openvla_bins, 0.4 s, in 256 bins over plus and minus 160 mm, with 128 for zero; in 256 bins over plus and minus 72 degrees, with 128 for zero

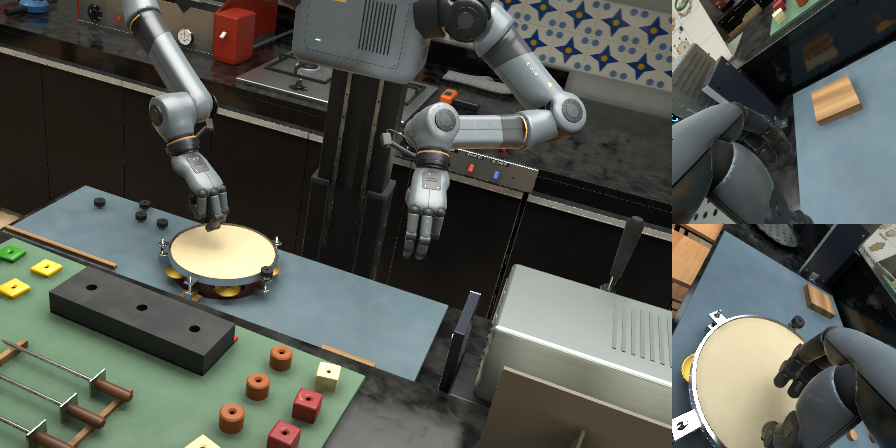R -264 -13 1431, -13 86 49, 70 43 -57, 35, tips 17 21 123, 26 73 125, 6 72 124, -13 40 67. L 142 31 1306, -12 88 46, 3 -46 89, 64, tips 16 -6 124, 27 -87 125, 6 -87 124, -13 -41 67. Base. Camera 815, 14 -87 -48

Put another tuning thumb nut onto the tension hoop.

74 102 167 122 167 150 92 128 128 128 128 128 128 128 128 128 128 128 128 128 128 128 128 128 128 171 128 128 128 128 128 128 128 128 128 128 128 128 128 128 128
